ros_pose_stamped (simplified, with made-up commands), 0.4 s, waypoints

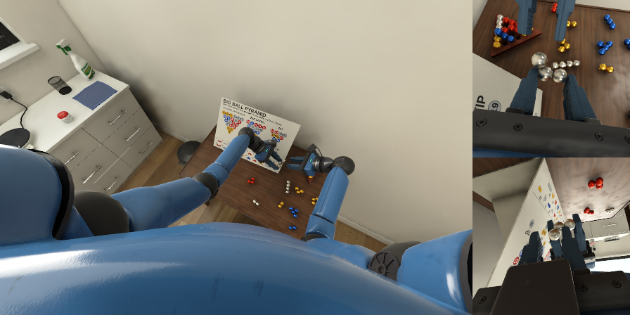R 495 -196 167, 30 66 -69, -92 40 -2, 30. L 498 -136 132, -22 -76 -62, -93 35 -9, 37. Base. Head 9 62. Camera 94 10 903, 47 7 -88, 15 -99 0
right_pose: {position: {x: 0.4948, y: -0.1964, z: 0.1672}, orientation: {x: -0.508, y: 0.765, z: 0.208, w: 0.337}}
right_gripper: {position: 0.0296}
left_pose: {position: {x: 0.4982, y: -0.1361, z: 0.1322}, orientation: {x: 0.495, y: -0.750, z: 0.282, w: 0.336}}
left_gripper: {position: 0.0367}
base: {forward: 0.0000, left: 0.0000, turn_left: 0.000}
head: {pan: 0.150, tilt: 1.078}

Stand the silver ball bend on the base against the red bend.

right_pose: {position: {x: 0.5016, y: -0.1756, z: 0.1474}, orientation: {x: -0.511, y: 0.760, z: 0.212, w: 0.341}}
left_pose: {position: {x: 0.4983, y: -0.1360, z: 0.1324}, orientation: {x: 0.494, y: -0.751, z: 0.283, w: 0.336}}
left_gripper: {position: 0.0267}
